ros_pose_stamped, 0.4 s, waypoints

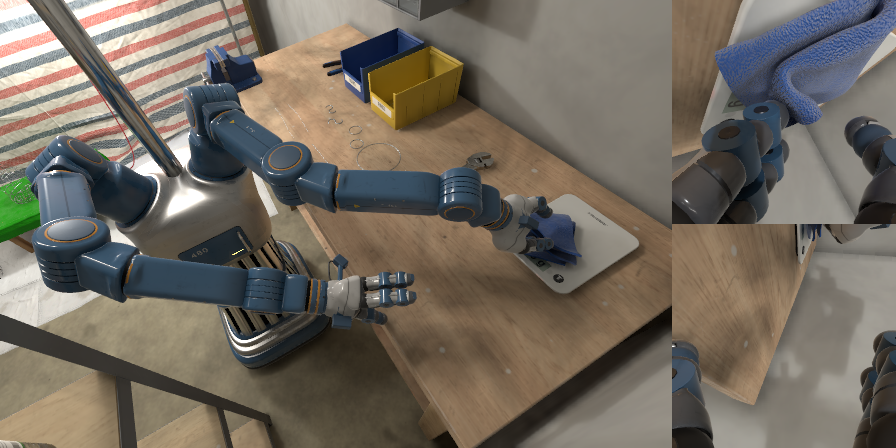R 633 290 87, 48 82 -32, 16 28 95, 115, tips 0 -71 116, 15 71 117, -15 70 117. L 661 610 72, 38 66 -65, -56 72 41, 38, tips 0 54 116, 15 -6 119, -15 -7 119. Camera 825 170 642, -58 18 -80, 47 87 -14
right_pose: {position: {x: 0.6333, y: 0.2896, z: 0.0870}, orientation: {x: 0.210, y: 0.785, z: 0.563, w: 0.153}}
right_gripper: {position: 0.1146}
right_thumb: {thumb_x: 0.0000, thumb_y: -0.0715, thumb_z: 0.1157}
right_index: {index_x: 0.0154, index_y: 0.0706, index_z: 0.1175}
right_middle: {middle_x: -0.0155, middle_y: 0.0704, middle_z: 0.1173}
left_pose: {position: {x: 0.6611, y: 0.6105, z: 0.0721}, orientation: {x: -0.216, y: 0.881, z: 0.303, w: 0.291}}
left_gripper: {position: 0.0379}
left_thumb: {thumb_x: 0.0000, thumb_y: 0.0540, thumb_z: 0.1160}
left_index: {index_x: 0.0153, index_y: -0.0061, index_z: 0.1188}
left_middle: {middle_x: -0.0153, middle_y: -0.0069, middle_z: 0.1192}

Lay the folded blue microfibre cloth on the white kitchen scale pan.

right_thumb: {thumb_x: 0.0000, thumb_y: -0.0717, thumb_z: 0.1160}
right_index: {index_x: 0.0154, index_y: 0.0707, index_z: 0.1170}
right_middle: {middle_x: -0.0155, middle_y: 0.0708, middle_z: 0.1171}
left_pose: {position: {x: 0.6562, y: 0.6144, z: 0.0728}, orientation: {x: -0.412, y: 0.809, z: 0.230, w: 0.350}}
left_gripper: {position: 0.0381}
left_thumb: {thumb_x: 0.0000, thumb_y: 0.0544, thumb_z: 0.1159}
left_index: {index_x: 0.0153, index_y: -0.0060, index_z: 0.1192}
left_middle: {middle_x: -0.0153, middle_y: -0.0073, middle_z: 0.1194}
